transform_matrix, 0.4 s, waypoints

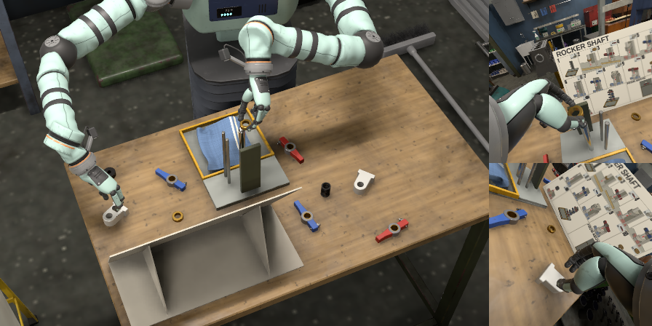R 597 -396 66, 0 0 -100, 72 69 0, 24, tips 13 21 105, 18 58 106, 3 58 105. L 539 -58 223, 21 -44 -87, -91 -42 0, 13, tips 14 -20 104, 13 -55 105, 5 -38 53. Base. Camera 1665 -211 1549, -60 8 -79, 15 99 -1
right matrix: -0.692 0.722 -0.003 0.597 0.722 0.692 0.004 -0.396 0.005 0.000 -1.000 0.066; gripper: 0.024; thumb: 0.013 0.021 0.105; index: 0.018 0.058 0.106; middle: 0.003 0.058 0.105
left matrix: 0.367 -0.907 0.205 0.539 -0.792 -0.421 -0.442 -0.058 0.488 0.000 -0.873 0.223; gripper: 0.013; thumb: 0.014 -0.020 0.104; index: 0.013 -0.055 0.105; middle: 0.005 -0.038 0.053
base: 0.000 0.000 0.000

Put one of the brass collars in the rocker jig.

right matrix: -0.689 0.725 0.000 0.597 0.725 0.689 -0.002 -0.395 -0.002 -0.001 -1.000 0.067; gripper: 0.025; middle: 0.003 0.058 0.106
left matrix: 0.366 -0.908 0.202 0.535 -0.792 -0.418 -0.444 -0.065 0.488 0.003 -0.873 0.220; gripper: 0.000; thumb: 0.014 -0.024 0.103; index: 0.013 -0.051 0.104; middle: 0.005 -0.038 0.055
